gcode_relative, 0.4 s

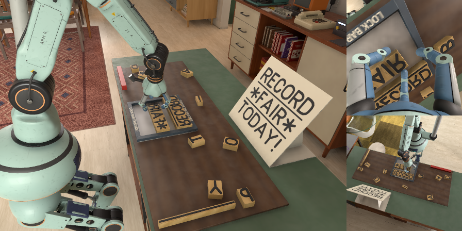R 361 70 842, -1 32 -95, 88 46 15, 66, tips 0 -42 147, 33 19 146, -37 22 147. Base. Camera 192 -799 1435, 23 77 -60, 96 -28 0

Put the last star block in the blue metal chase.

G91 G1 X0.0 Y0.0 Z10.0 A0.0 B0.0 C0.0 S66.2
